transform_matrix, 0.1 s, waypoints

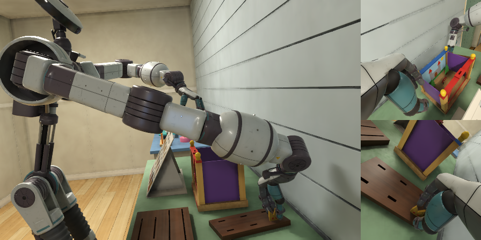R 801 -304 811, 10 2 -99, -23 97 0, 30, tips 22 33 153, 30 83 155, 6 84 154. L 584 215 1102, -13 -26 -96, -89 45 0, 38, tips 21 -29 153, 30 -87 154, 6 -87 155. Base. Camera 474 -1225 1252, 4 99 -11, 100 -5 -9
right matrix: -0.968 -0.229 0.101 0.801 -0.228 0.973 0.025 -0.304 -0.104 0.001 -0.995 0.811; gripper: 0.030; thumb: 0.022 0.033 0.153; index: 0.030 0.083 0.155; middle: 0.006 0.084 0.154
left matrix: -0.432 -0.892 -0.131 0.584 -0.853 0.451 -0.263 0.215 0.294 -0.002 -0.956 1.102; gripper: 0.038; thumb: 0.021 -0.029 0.153; index: 0.030 -0.087 0.154; middle: 0.006 -0.087 0.155
base: 0.000 0.000 0.000

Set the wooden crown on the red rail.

right matrix: -0.970 -0.220 0.101 0.801 -0.219 0.975 0.022 -0.303 -0.104 -0.001 -0.995 0.802; thumb: 0.022 0.032 0.153; index: 0.030 0.084 0.155; middle: 0.006 0.083 0.154
left matrix: -0.426 -0.896 -0.129 0.584 -0.857 0.445 -0.261 0.214 0.292 0.000 -0.957 1.103; gripper: 0.039
